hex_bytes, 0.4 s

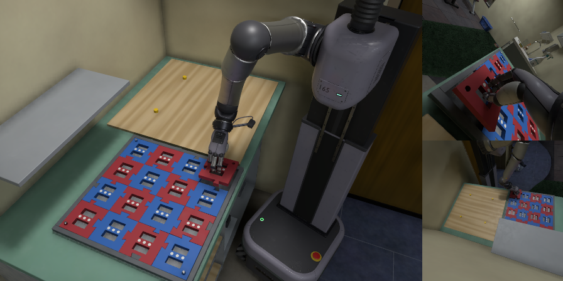R 28 780 704, -5 99 -13, -30 -14 -94, 11, tips 14 33 105, 19 57 107, 3 56 107, -8 34 54. Base. Camera 1655, 0 69 73, 100 0 0

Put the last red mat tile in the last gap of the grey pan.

8007EB82980B7F47F4FFF800800800800800800800800800800800800800800800
